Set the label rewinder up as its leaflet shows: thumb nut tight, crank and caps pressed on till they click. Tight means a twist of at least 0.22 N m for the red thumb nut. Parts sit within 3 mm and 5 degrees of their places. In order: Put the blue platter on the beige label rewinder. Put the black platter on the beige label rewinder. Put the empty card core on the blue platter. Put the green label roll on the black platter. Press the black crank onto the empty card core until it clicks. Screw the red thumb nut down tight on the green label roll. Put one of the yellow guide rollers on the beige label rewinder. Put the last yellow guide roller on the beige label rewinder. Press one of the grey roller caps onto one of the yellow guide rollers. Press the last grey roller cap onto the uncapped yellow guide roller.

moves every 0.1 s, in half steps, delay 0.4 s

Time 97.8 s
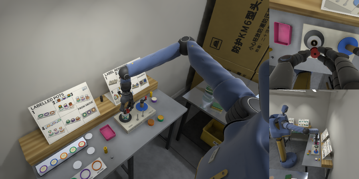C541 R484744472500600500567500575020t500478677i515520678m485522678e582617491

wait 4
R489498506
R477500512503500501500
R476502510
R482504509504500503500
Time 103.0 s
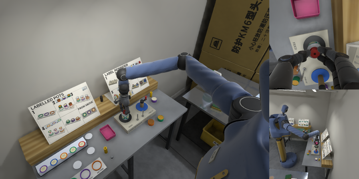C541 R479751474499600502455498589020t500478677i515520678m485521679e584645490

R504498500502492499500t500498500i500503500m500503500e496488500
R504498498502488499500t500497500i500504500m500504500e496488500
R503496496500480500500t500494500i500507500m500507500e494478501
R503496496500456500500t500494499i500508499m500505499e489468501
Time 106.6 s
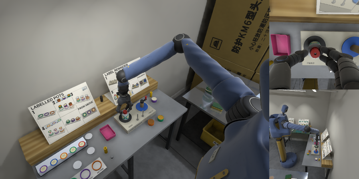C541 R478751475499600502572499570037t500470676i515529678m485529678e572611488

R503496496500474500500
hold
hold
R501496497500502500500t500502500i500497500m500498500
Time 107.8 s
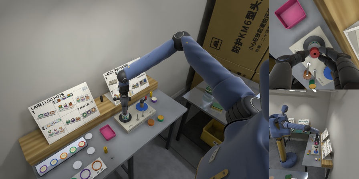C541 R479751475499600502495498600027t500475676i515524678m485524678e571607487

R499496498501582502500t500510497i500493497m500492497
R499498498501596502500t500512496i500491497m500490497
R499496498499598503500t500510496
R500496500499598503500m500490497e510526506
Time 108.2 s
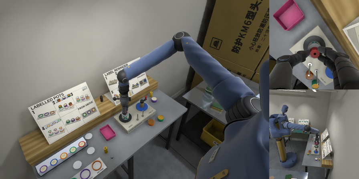C541 R479751475499600502505498600024t500475677i515520679m485523679e572608487

R500496500499598503500
R499496498498598501500
R499496498498598501500t500510497e506526503
R500496500501598502500
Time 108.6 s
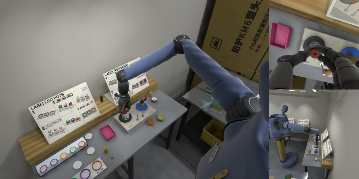C541 R478751475499600502566499575020t500478676i515519678m485522678e574614489

R502496499501592502500
R502496499499588503500e505510502
R502496499499590503500
R500496500501594502500
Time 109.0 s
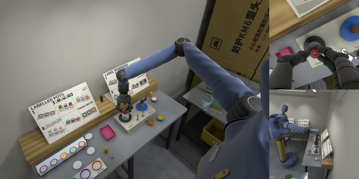C541 R478751476499600502599500511020t500478676i515519678m485521678e576619490

R502496499501598502500e505520502
R502498499499598503500
R502498499499600503500e508520502
R502496499501600502500
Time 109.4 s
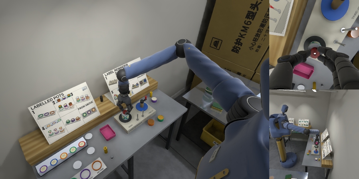C541 R479751476499600502584502445020t500478676i515519678m485522678e577622490

R502496499501598502500
R502498499501598502500e507520501
R502498499501598502500
R502498499501596502500
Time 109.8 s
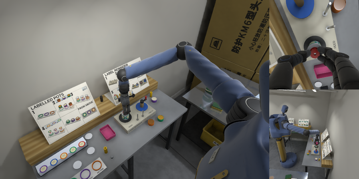C541 R479751476499600502534502406020t500479676i515520678m485522678e579625491

R502496499501596502500
R502496499501594502500e507516501
R502496499501596502500
R502496499501596502500
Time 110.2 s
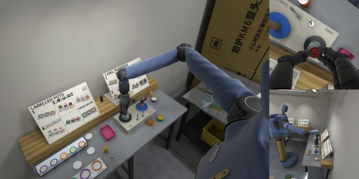C541 R480751476500600502453502412020t500479676i515520678m485522678e580629491

R502498499501594502500e504514500
R502498499501594502500
R502496499501596502500
R502496499500594500500e499516498
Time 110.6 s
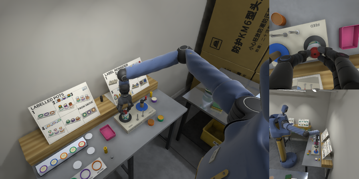C541 R480751475499600502407500464020t500479676i515520678m485522678e582633491

R502498499500592500500
R502498499501594502500
R502498499501576502500e502514499
R504498500500540500500
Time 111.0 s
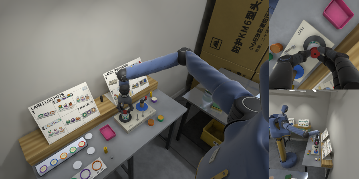C541 R479751475499600502406498534020t500479676i515520678m485522678e583637491

R504496500500512500500
hold
hold
R504498500502496499500t500505498i500495498m500495498e493494499
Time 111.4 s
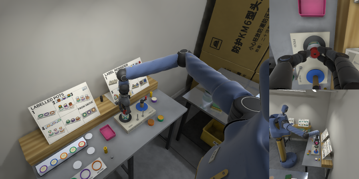C541 R479751474499600502446497584020t500479676i515519678m485521678e583639491

R504498500502494499500t500501500i500499500m500499500e496486500
R504496500500494500500t500499500i500501500m500501500e498484501
R504496500500494500500t500498500i500503500m500503500e496488500
R504498500500490500500t500497500i500504500m500504500e496490500
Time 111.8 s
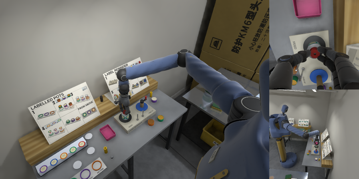C541 R479751474499600502451498587020t500479676i515519678m485521678e583639491

R504498498502480499500t500494500i500508500m500506500e497498499
R502496499502450499500t500494500i500508500
R501496497501420497500t500496500i500505500e497490499
R503498496501408497500t500499500i500501500
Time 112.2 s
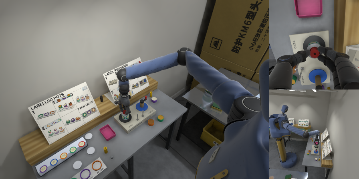C541 R479751475499600502448497585024t500476677i515521678m485523678e582636491

R502496499501406497500e493484499
R503496501499406498500
R500494500500406500500
R502496499502406499500e493486499
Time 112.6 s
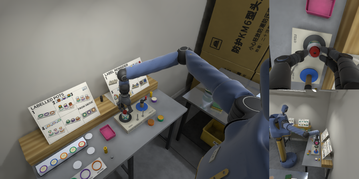C541 R480752475499600502421498561037t500470677i515529678m485528678e582634491

R502496499502406499500
R499496498501406497500e487484498
R499498498501406497500
R497496499502406499500
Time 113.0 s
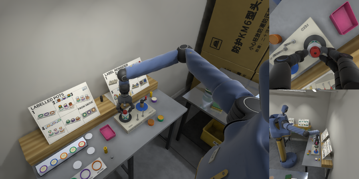C541 R480751476499600502400499504037t500470677i515529678m485529678e582631491

R500496500502406499500e492484498
R500496500501404497500
R499496498501404497500
R498498496500408500500e492486498
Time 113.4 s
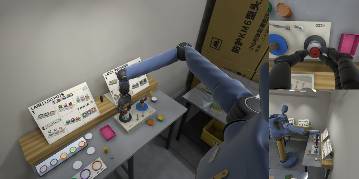C541 R479751476499600502428501430037t500470677i515529678m485529678e580627491

R498496496500412500500
R498496496502410499500e492494498
R498498496502404499500
R498494496502402499500
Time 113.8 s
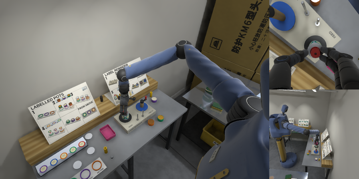C541 R479752476500600502492502400037t500470677i515529678m485529678e578623490

R498492496502402499500
R499496494501402497500e484482495
R501498493501400497500
R499496494502400499500e486480494
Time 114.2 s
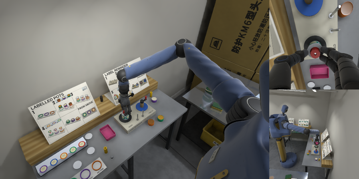C541 R479752476499600502558502418037t500470677i515529678m485529678e577620490

R500498496502402499500
R500496496501402497500e486480494
R502496495501402497500
R502496495500404500500e485478492
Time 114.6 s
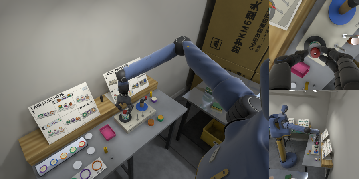C541 R478751476499600502598501480037t500470677i515529678m485529678e574615489

R502496495500404500500
R502496495502402499500
R504496495501402497500e481476490
R504496495501402497500
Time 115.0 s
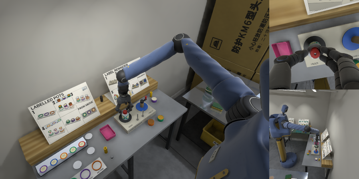C541 R478752475499600503586499552037t500470677i515529678m485529678e572610488

R503496496502420499500
R503498496500460500500
hold
hold
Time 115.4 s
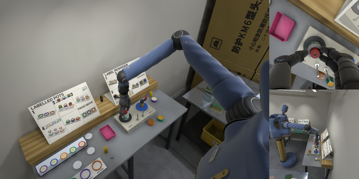C541 R479752475499600502529498596037t500470677i515529678m485529678e569604486

R501496497
Rt500505500i500494500m500494500
Re502514504
R501496497500502500500t500505500i500494500m500494500
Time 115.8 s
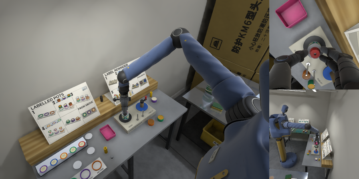C541 R479752475499600502492498600037t500470677i515529678m485529678e568601485

Rt500505500i500494500m500494500
R501498497502502499500t500505500i500494500m500494500
R500498496502504499500t500501500i500494500m500500499
R500496496500508500500t500503499i500498499m500497499
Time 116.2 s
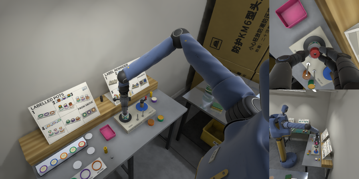C541 R479751475499600502493498600028t500474677i515524678m485524678e568602485

R501498497500512500500t500507497i500495497m500493497
R501498497500532500500t500511496i500493497m500489497
R501496497499566503500t500508497i500495498m500491497
R499496498499590503500i500495498
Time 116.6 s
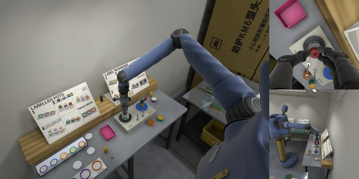C541 R479751475499600503495497600022t500477677i515520679m485523679e568602485

R499496498499596503500t500508497i500494498m500491497
R499496498501598502500t500510497i500493498m500490497
R499496498500600500500t500511496i500492497m500489496e502528504
R499496498498600501500m500489497
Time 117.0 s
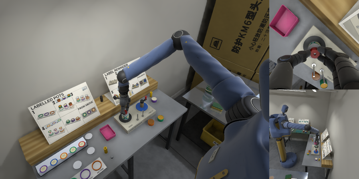C541 R479752475499600502530498595020t500478676i515519678m485521678e570605486

R500496500499598503500
R502496499499598503500e509524504
R500496500499598503500
R500496500501598502500
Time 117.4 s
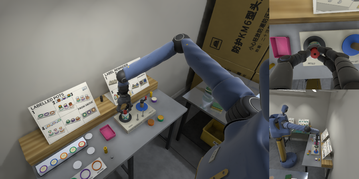C541 R478752475500600502587499549020t500479676i515519678m485522678e572611488

R502496499501598502500
R502496499499598503500e512524505
R502496499499600503500
R502496499501600502500
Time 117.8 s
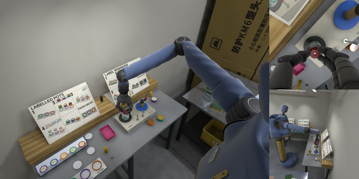C541 R478752476499600502598501478020t500479676i515519678m485522678e575616489

R502496499501598502500
R502496499501596502500e506520503
R502496499501598502500
R502496499501600502500
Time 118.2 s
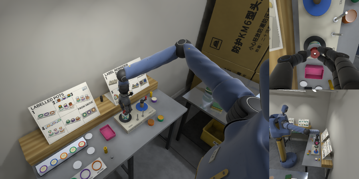C541 R479752476500600502556502417020t500479676i515520678m485522679e577621490

R502496499502598504500
R502496499501598502500e507516501
R502496499501596502500
R502496499501594502500e500514500
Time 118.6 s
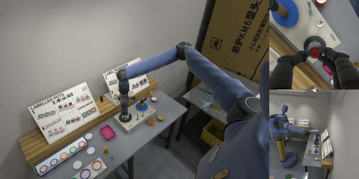C541 R479752476500600502487502401020t500479676i515520678m485522679e579626491

R502496499501594502500
R502496499501596502500
R502496499501596502500e504520500
R502496499501594502500
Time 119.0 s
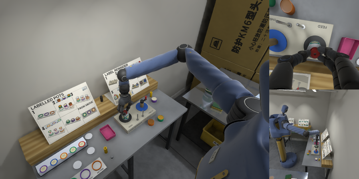C541 R480752475499600502424501435020t500479676i515520678m485522679e581630491

R502496499501594502500
R502496499500594500500e502516499
R502496499498594501500
R502496499501594502500e502516499
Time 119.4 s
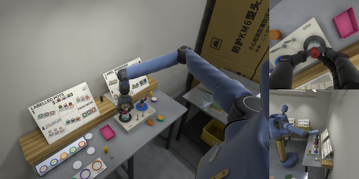C541 R480752475499600502400499500020t500479676i515520678m485521679e582633491

R502496499501586502500
R503496501500552500500
R504496500500518500500
hold
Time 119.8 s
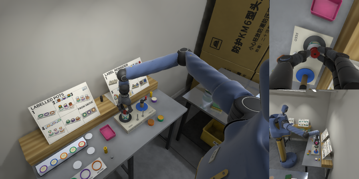C541 R479752474499600502419498558020t500479676i515520678m485521679e583637491

R504496500
Rt500507497i500494498m500492497e496492500
R504496500500496500500t500502499i500498499m500498499
R504496500500494500500t500499500i500501500m500501500e496488500
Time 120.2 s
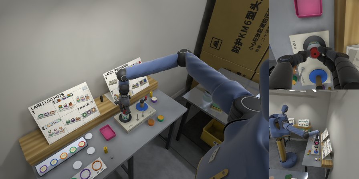C541 R479752474499600502449498586020t500479676i515520678m485521679e583639491

R504496500502494499500t500498500i500503500m500502500e493486499
R504496500502492499500t500497500i500504500m500503500e493486499
R504498498500488500500t500496500i500505500m500505500e496490500
R501496497500478500500t500494500i500506500m500506500
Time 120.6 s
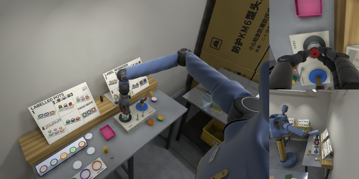C541 R479752474499600502448498585021t500478676i515520678m485522678e583638491

R501496497501448497500t500496500
R502496499501420497500
R502498499501408497500i500501500e497488499
R502496499500406500500
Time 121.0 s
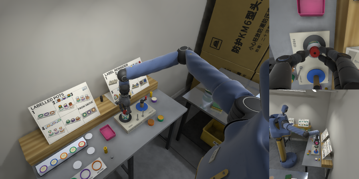C541 R480752475499600502442497581030t500473676i515525678m485526679e582634491

R502494499500406500500m500500499e496484500
R502496499502406499500
R502496499502406499500
R500498500501408497500e488490499
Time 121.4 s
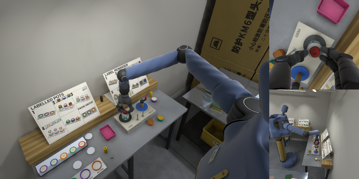C541 R480752475499600502406498535036t500470676i515529678m485529679e581632491

R500496500501408497500
R499496498501404497500e487484498
R500496500502404499500
R497496499502402499500e490478498
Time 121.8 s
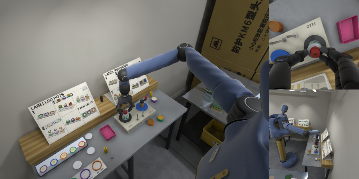C541 R480752476499600502406500465036t500470676i515529678m485529678e581629491

R499496498502404499500
R498496496501406497500
R499498498501410497500
R496496497500412500500
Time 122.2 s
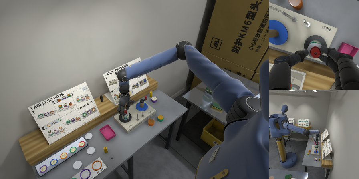C541 R479752476499600502445501416036t500470676i515529678m485529678e579624491

R498496496500410500500
R500496496502404499500
R498494496502402499500
R500496496501402497500e483480493
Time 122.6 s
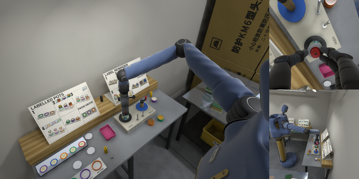C541 R479752476499600502514502401036t500470676i515529678m485529678e577620490

R499498494501402497500
R497496495502404499500
R499494494502402499500e486478494
R502496495502402499500
